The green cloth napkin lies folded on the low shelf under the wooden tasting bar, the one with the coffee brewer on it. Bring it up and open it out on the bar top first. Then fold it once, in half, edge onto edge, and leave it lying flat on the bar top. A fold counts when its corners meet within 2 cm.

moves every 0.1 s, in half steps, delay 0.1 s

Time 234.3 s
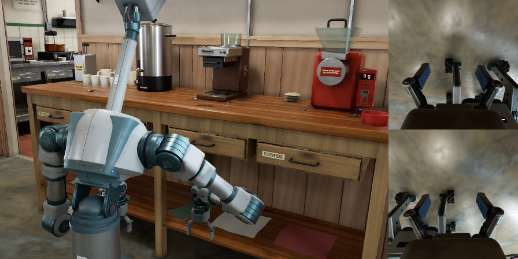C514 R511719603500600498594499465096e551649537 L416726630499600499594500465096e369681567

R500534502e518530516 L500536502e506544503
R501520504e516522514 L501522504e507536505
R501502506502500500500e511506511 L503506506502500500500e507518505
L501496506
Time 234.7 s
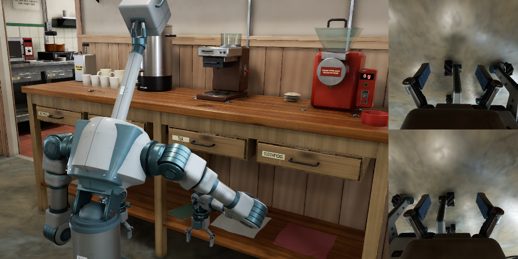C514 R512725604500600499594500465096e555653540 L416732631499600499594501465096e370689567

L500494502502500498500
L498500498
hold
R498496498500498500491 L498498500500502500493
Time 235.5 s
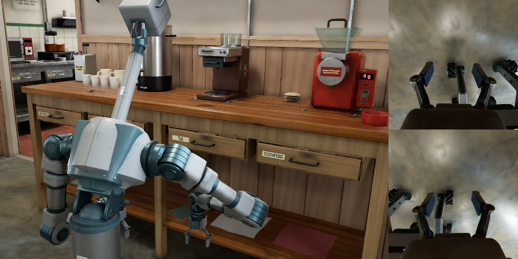C514 R506722599500600499597500477077e556652539 L414729633504600504587499451083e364687568

R462480465500474500500 L481482508507530489500
R462480465500474500489 L481482508509530489492
R460480463500476500500 L481482508509530489500
R462480465500476500489 L481484508507530491493
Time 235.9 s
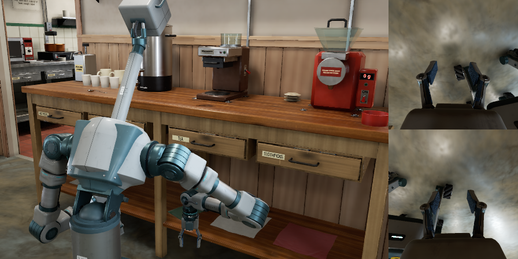C514 R498718591500600500600500496059e556652537 L410726635514599509573496432069e353685568

R462480463500474500500 L481482508507530491500
R462480465500474500488 L481482510507532489493
R460480465498474500500 L481482508507532489500
R460480465498474500489 L481482508509530489492
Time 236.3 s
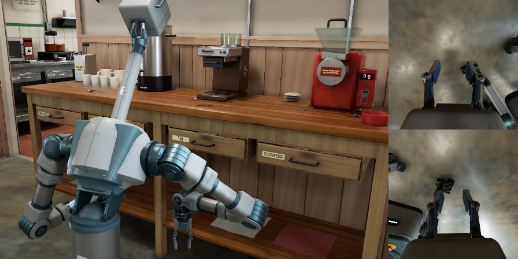C514 R490714583500600500599500516040e555653538 L406722637523597510554496416056e343681570

R462480463500476500500 L481482508509530489500
R462480463500476500489 L481482506507530489493
R460480465500474500500 L481482508507530489500
R464482467500476500500 L483482508507528491500
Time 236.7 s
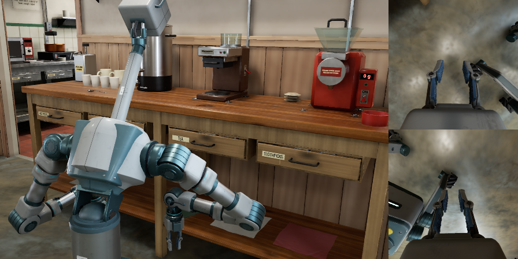C514 R482710576500600501594500535022e552656539 L402719638533594510533498406043e333676572

R477488477500484500500 L489488505505518495500
R491494491
hold
hold
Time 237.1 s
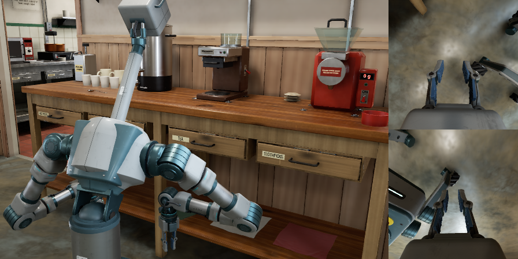C514 R479709573500600501591500541022e551658540 L400717639536593509525500403043e330674573

hold
hold
R500496498 L498496498
hold
hold
L500496498
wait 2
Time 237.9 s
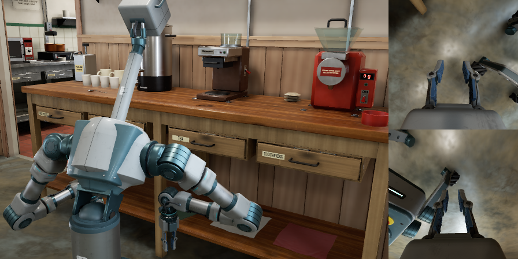C514 R479709573500600501591500541022e551657540 L400717639536593509525500403043e330674573

B503503499
B509508497
B517514494
B523520492
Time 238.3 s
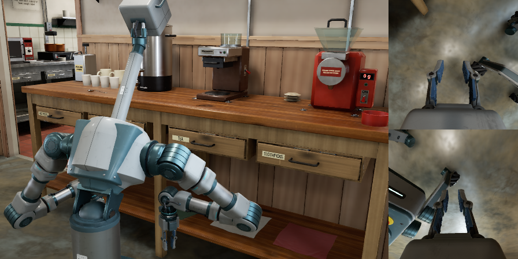C514 R478709575500600501591500541022e551657542 L400717642536593509525500403043e329674575

B530525490
B535530489
B540534487
B545537485
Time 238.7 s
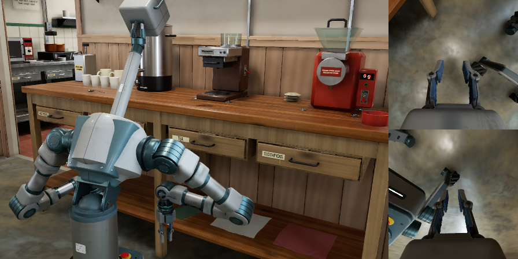C514 R473709593500600501593500537022e544658558 L397717663536593507521500402043e324674600

B549540484
R498498500 B551542483
B552543483
B553543483
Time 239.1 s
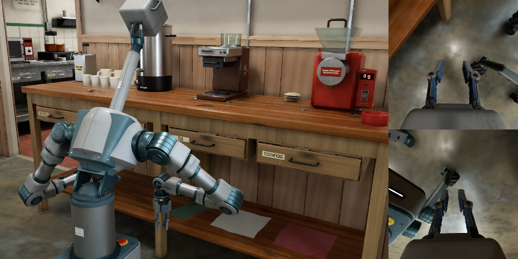C514 R468709615500600501594500533022e538658573 L396717687536593506517499401043e321674624

B552543483
B550542483
B548540484
B545537486
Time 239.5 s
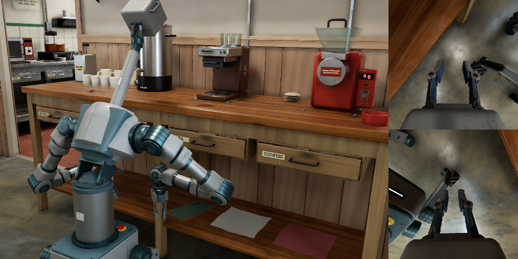C514 R463709643500600500596500528022e530658600 L395717720537593503511499401043e316674664

B540533487
R500498498500500500500 B535529488
B529524491
B522519493
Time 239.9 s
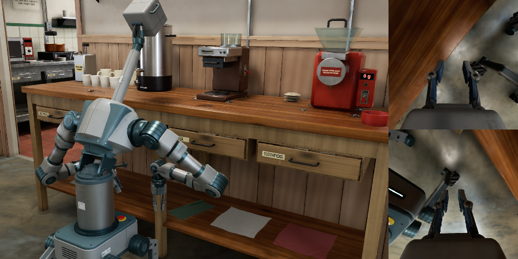C514 R461709659500600500597500524022e527658613 L396717738537593502507499400043e315674683

B515513495
B508507497
hold
hold
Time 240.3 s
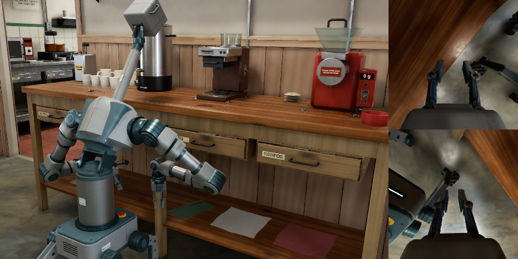C514 R461709666500600500597500523022e526657620 L396717746537593502506499400043e315674694

hold
hold
hold
hold
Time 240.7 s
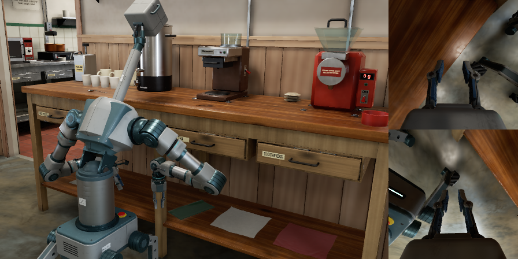C514 R461709665500600500597500523022e526658620 L396717745537593502506500400043e315674694

hold
L538500515500514500500
L577504528500526500500
L591506529500530500500
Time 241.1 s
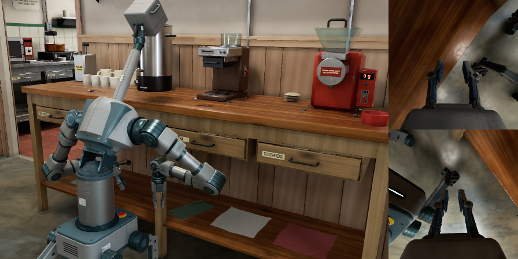C514 R461709665500600500597500523022e526658620 L405718749537593498496499400043e322677701

L586506523502530500500
L585508517502530498500
L581510512500528498500
L580510506500526498500
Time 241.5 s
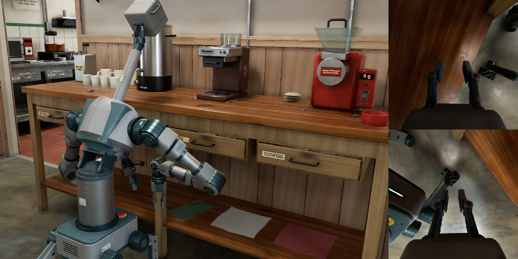C514 R461709665500600500597500523022e526658620 L421721753536593491477499403043e334679712

L576510501502526498500e579506528
L575512497502526498500
L574514491500526500500
L572514489500524500500
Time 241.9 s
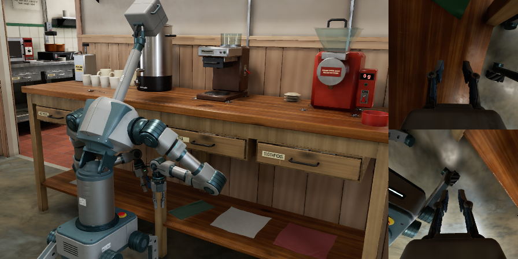C514 R461709665500600500597500523022e526658620 L440725753533593483455499411043e354680720

L568516484502522498500
L567516482502522498500
L567516480500522500500
L565518478500520500500
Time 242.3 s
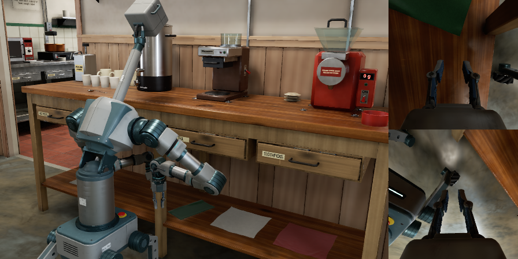C514 R461709665500600500597500523022e526658620 L456729750529593477440499420043e369678724

L564518474502518498500
L562518467502518498500
L559520461500518498500
L554524452500518498500
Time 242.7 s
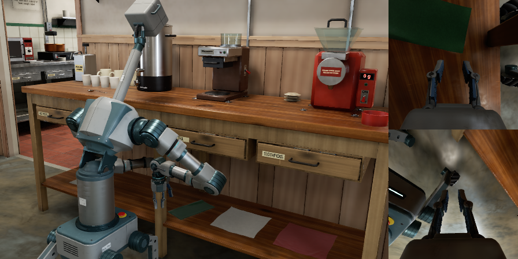C514 R461709665500600500597500523022e526658620 L470735743526593473429499429043e384675723

L549526444502516500500
L546526435502516500500
L542526435500514498500
L525514461
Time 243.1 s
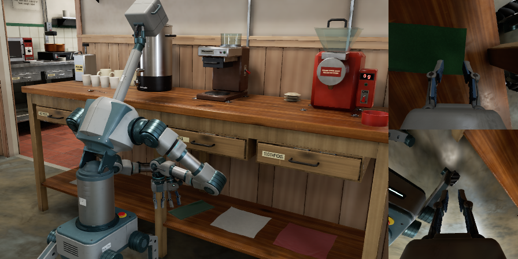C514 R461709665500600500597500523022e526658620 L481742730523593470421499439043e396673718

L508500487
hold
L498496500
hold
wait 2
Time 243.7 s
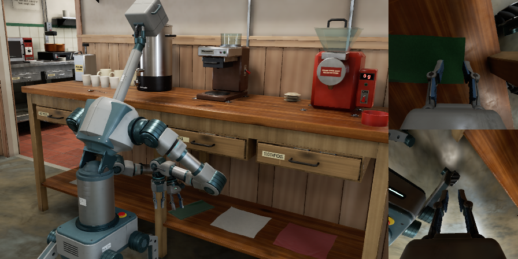C514 R461709665500600500597500523022e526658620 L482742728523593470421500439043e397673717

L498494502
hold
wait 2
L498514500
L500528500
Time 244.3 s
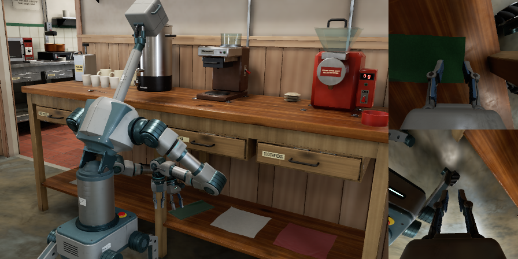C514 R461709665500600500597500523022e526658620 L482742728523593470421500439043e397673717

L500528498
L498518498502500500500
L496512500
L498508500
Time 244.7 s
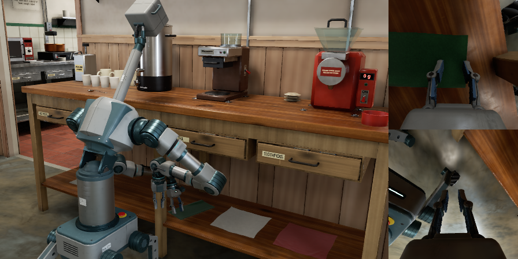C514 R461709665500600500597500523022e526658620 L482748728523593470421500439043e399672716

hold
hold
L498504500500500500497
L498504500500500500509
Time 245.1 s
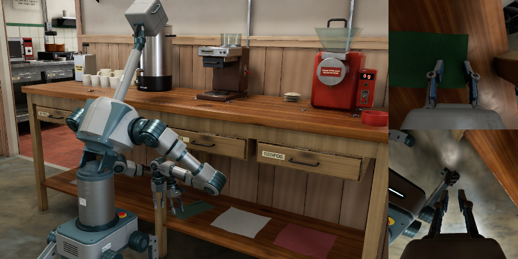C514 R461709665500600500597500523022e526658620 L482749728522593470421500439043e400671716

L496504500500500498490
hold
hold
L496506498502500500508
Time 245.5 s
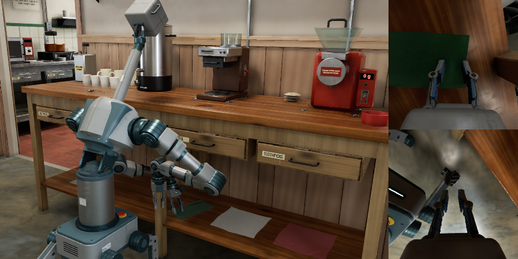C514 R461709665500600500597500523022e526658620 L482749729523593470421500439033e400671716

hold
hold
hold
hold
